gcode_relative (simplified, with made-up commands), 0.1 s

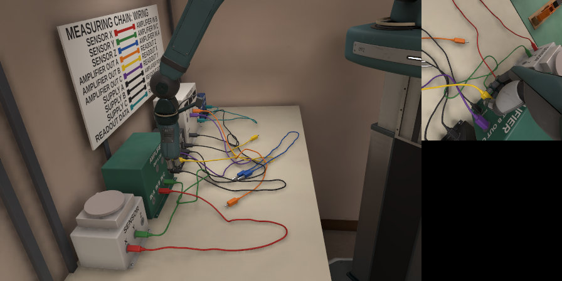R 540 -304 116, -22 -57 -79, 44 67 -60, 8, tips 16 39 122, 23 62 124, 6 62 124. Base. Camera 751 503 567, -34 -83 -44, -91 41 -9

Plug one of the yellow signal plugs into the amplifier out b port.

G91 G1 X3.0 Y-2.1 Z0.9 A0.0 B0.0 C0.0 S0.0
